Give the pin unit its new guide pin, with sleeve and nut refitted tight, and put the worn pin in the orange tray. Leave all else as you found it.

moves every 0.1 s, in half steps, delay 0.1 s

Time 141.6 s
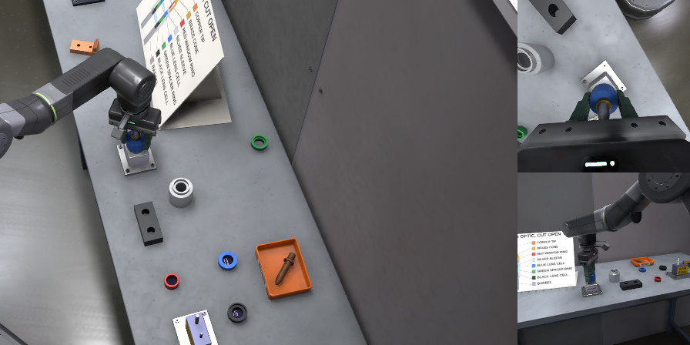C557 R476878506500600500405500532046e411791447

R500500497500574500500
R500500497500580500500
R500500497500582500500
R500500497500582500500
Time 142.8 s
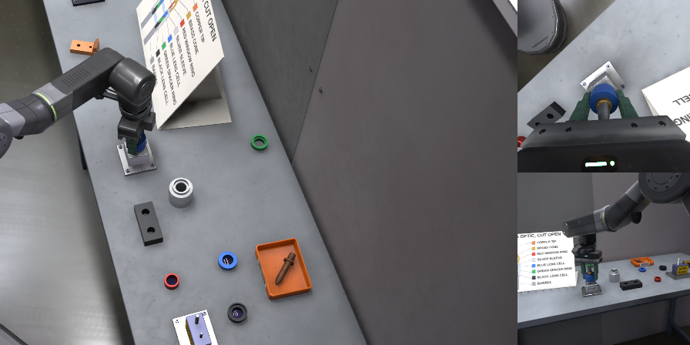C557 R476879506500600500526500596046e411792447

R500498497500534500500
R500498497500532500500
R499498496500530500500
R499498496500528500500
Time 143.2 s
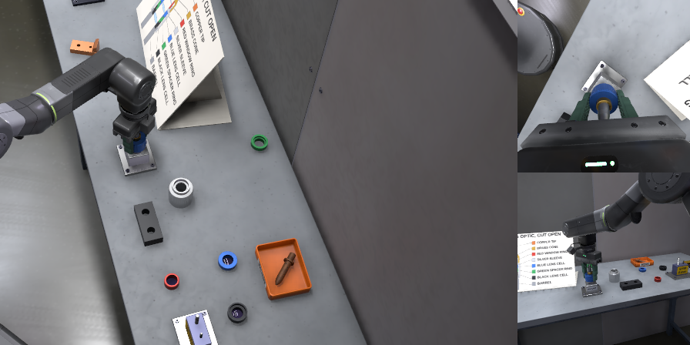C557 R476879506500600500551500586046e411792447

R499498496500526500500
R499498496500524500500
R499498496500520500500
R499498496500520500500
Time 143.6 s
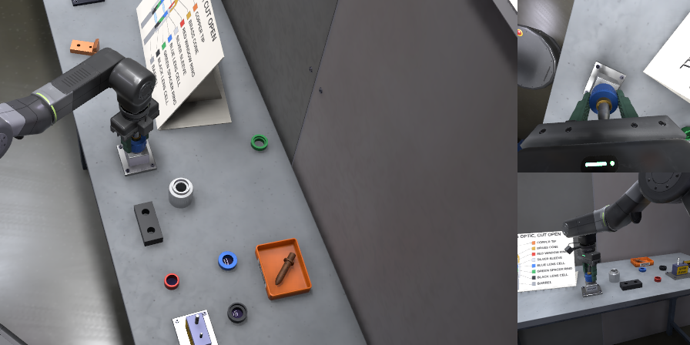C557 R476879506500600500567500574046e411791447

R499498496500520500500
R499498496500518500500
hold
R499498496500504500500
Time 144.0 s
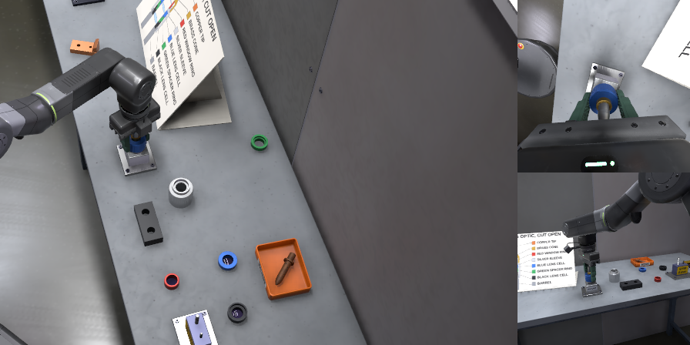C557 R476879506500600500577500564046e411791447

hold
hold
R499498496500510500500
R499498496500516500500
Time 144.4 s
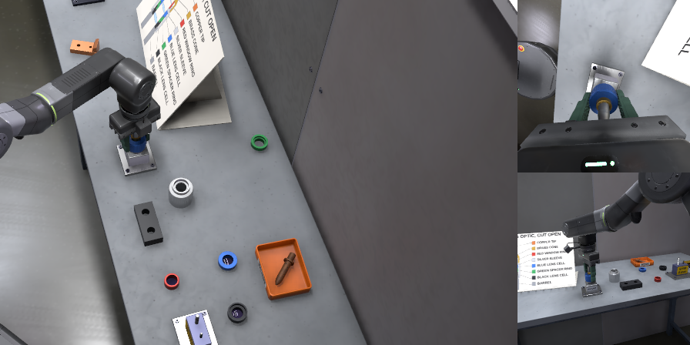C557 R476879506500600500579500561046e411791447

R499498496500518500500
R499500496500518500500
R499500496500520500500
R499500496500520500500
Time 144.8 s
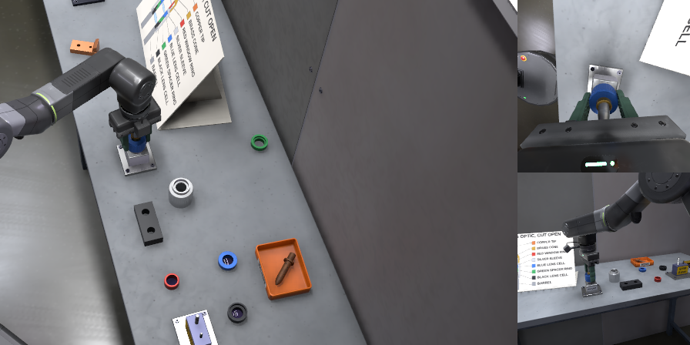C557 R476879506500600500585500553046e411791447

R499500496500520500500
R499500496500520500500
R499500496500514500500
hold
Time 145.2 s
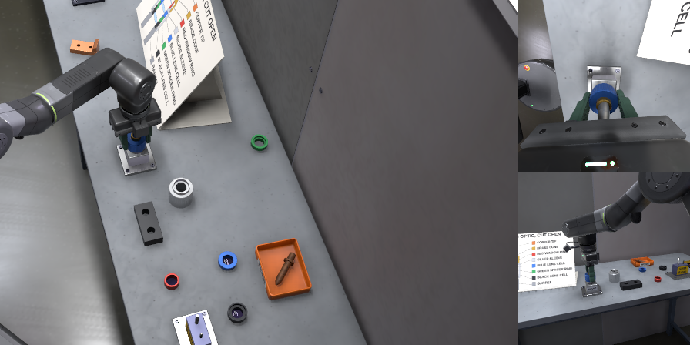C557 R476879506500600500590500543046e411791447

R499500496500506500500
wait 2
R499498496500510500500
R497498497500512500500
R497498497500514500500
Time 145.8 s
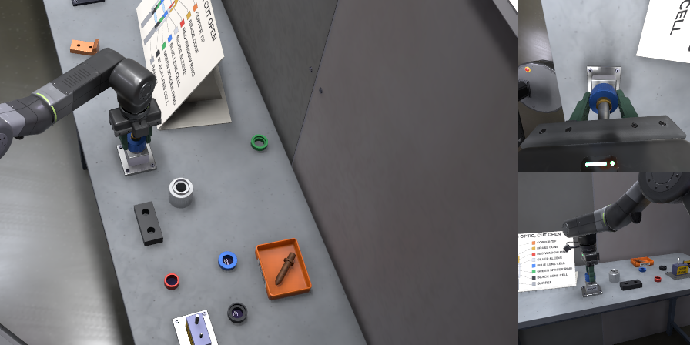C557 R476879506500600500591500541046e411791447

R497498497500514500500
hold
R499498496500508500500
hold
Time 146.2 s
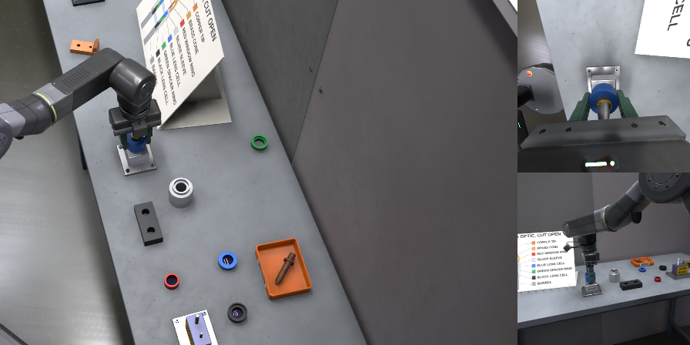C557 R476879506500600500593500537046e411791447

hold
R499498496500512500500
R500498497500516500500
R500498497500518500500
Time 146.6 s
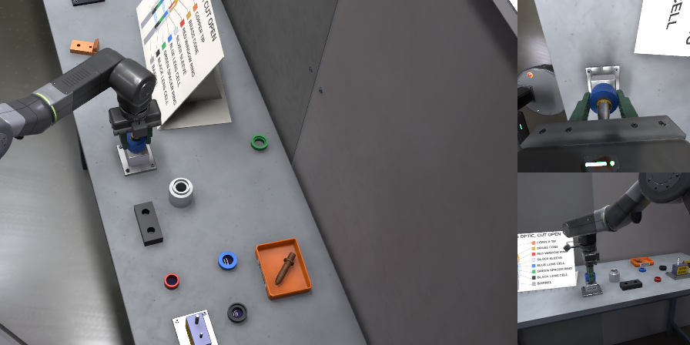C557 R476879506500600500594500534046e411791447

R499498499500518500500
R499498499500518500500
R499498499500518500500
R499498499500518500500
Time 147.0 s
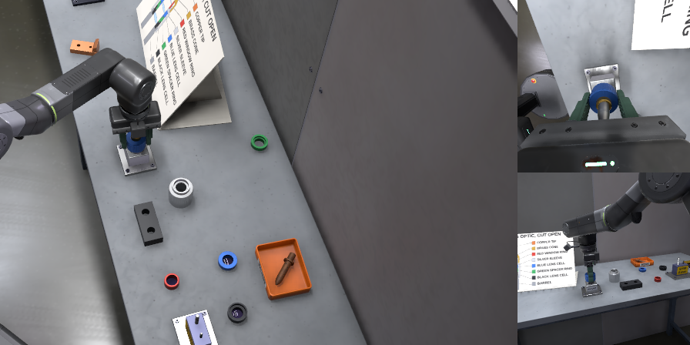C557 R476879506500600500597500526047e411791447

R499498499500516500500
hold
hold
R499496499
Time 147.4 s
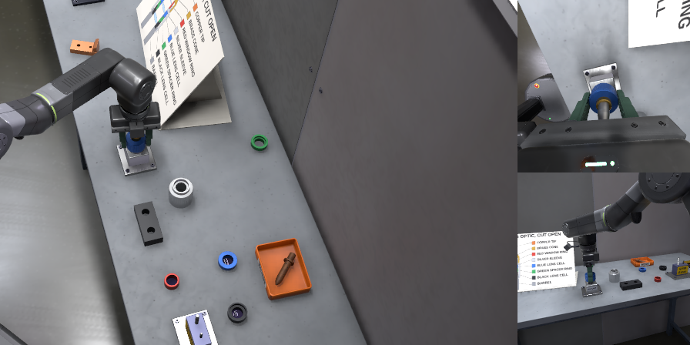C557 R476879506500600500598500519047e411792447

R499494499
R499492499
R499490499
hold
R499490499500504500500
hold
hold
R499490499500504500533
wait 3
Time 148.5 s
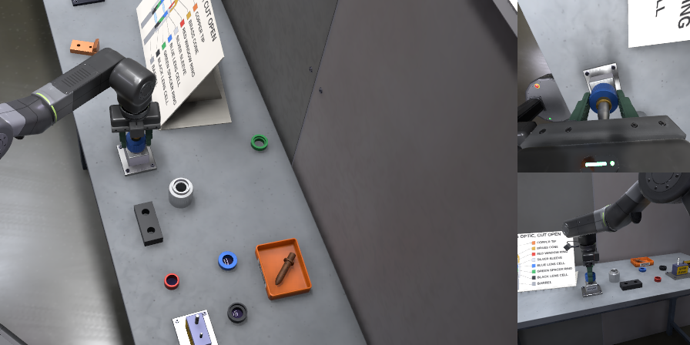C557 R476878506500600500598500519057e411791447

hold
hold
hold
hold
R497492497
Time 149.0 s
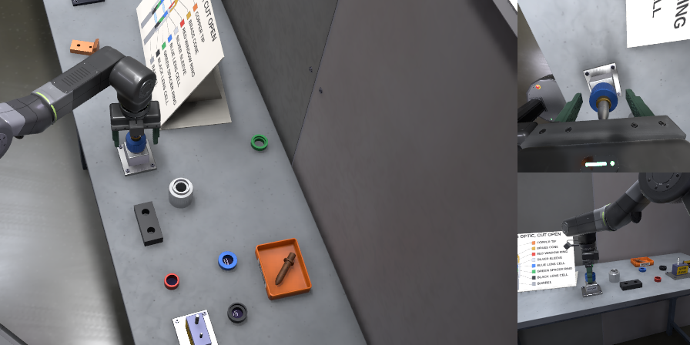C557 R476877506500600500598500517080e411791447

R497482497
R499476499
R499472499
R497462497
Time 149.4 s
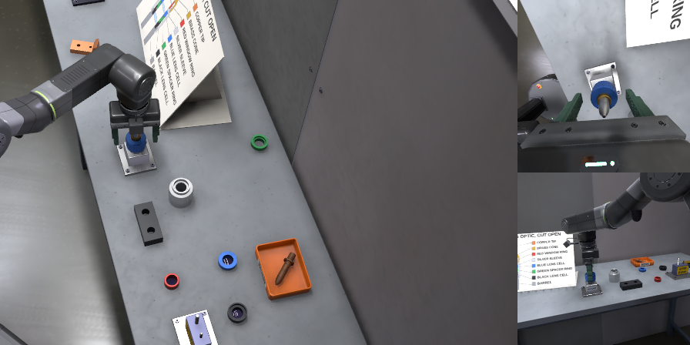C557 R476875506500600500599500517080e410791446

R499452496500500500530
R500444497
R501436499
R500430500
